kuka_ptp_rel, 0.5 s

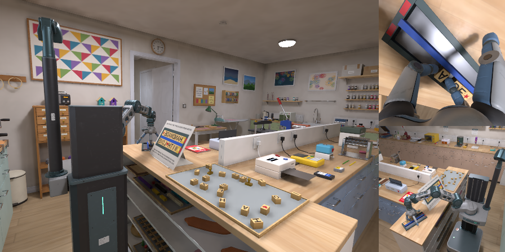R joints 66 -12 49 64 0 67 -30, 421 -556 35, 0 0 -100, 92 -40 0, 29, tips 0 -24 158, 115 0 146, 0 23 157, -118 0 144. Torso joints 575. Base. Camera -1111 191 417, 78 -61 -13, -61 -79 3

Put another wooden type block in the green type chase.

PTP_REL {A1 -0.65, A2 0.79, A3 -1.31, A4 -2.43, A5 0.18, A6 4.23, A7 0.19}
GRIP(30.0)
SET_index({index_x 1.5, index_y 0.0, index_z -2.1})
SET_ring({ring_x -1.6, ring_y 0.0, ring_z -1.3})
